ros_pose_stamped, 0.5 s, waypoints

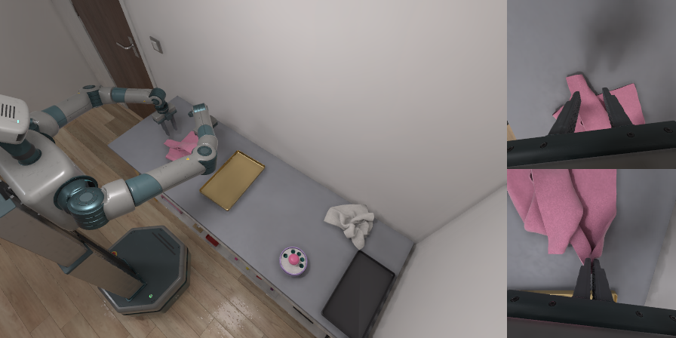R 721 -59 91, 7 0 -100, 100 -4 7, 5. L 637 186 95, 1 0 -100, 100 -4 1, 45. Base. Camera 126 -894 1283, 42 37 -83, 64 -77 -1
right_pose: {position: {x: 0.7207, y: -0.0594, z: 0.0912}, orientation: {x: 0.719, y: 0.694, z: 0.025, w: 0.025}}
right_gripper: {position: 0.0047}
left_pose: {position: {x: 0.6367, y: 0.1859, z: 0.0951}, orientation: {x: 0.720, y: 0.694, z: 0.002, w: 0.003}}
left_gripper: {position: 0.0455}
base: {forward: 0.0000, left: 0.0000, turn_left: 0.000}

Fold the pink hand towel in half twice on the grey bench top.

right_pose: {position: {x: 0.7140, y: -0.0641, z: 0.0913}, orientation: {x: 0.719, y: 0.695, z: 0.024, w: 0.024}}
right_gripper: {position: 0.0044}
left_pose: {position: {x: 0.6299, y: 0.1811, z: 0.0952}, orientation: {x: 0.720, y: 0.693, z: 0.001, w: 0.003}}
base: {forward: 0.0042, left: 0.0040, turn_left: 0.000}
